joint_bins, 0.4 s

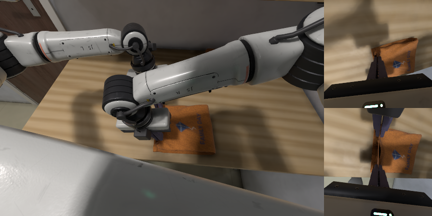R joints 95 -13 -105 98 -91 87 -79, 302 71 840, 14 -21 -97, 16 -96 23, 3. L joints 77 40 -85 105 -91 78 72, 421 102 840, -7 -24 -97, 16 -96 23, 3. Torso joints 332. Base. Head 14 57. Camera 138 17 1288, 52 13 -84, 25 -97 0

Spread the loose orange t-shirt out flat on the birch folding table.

123 127 123 125 123 122 128 0 125 128 125 127 123 126 128 1 128 128 128 128 128 128
